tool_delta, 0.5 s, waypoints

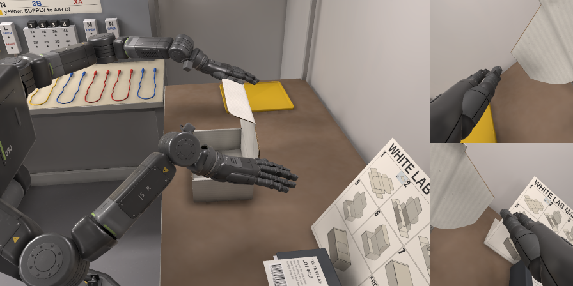R 73 583 657, 27 96 5, 95 -28 13, 30, tips 56 104 75, 27 143 97, 4 154 102, -17 143 100, -40 122 85. L 39 584 1174, 27 96 -1, -96 27 0, 29, tips 55 -104 74, 27 -143 97, 4 -153 102, -17 -145 98, -40 -123 85. Base. Camera 720, -1 56 83, 100 1 0

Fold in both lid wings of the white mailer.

R525501502500500500501t500500500i500500500m500499500r500503496l500500500 L528499500500501499499t500500500i499501500m499501501r500501500l500500500 B500500500
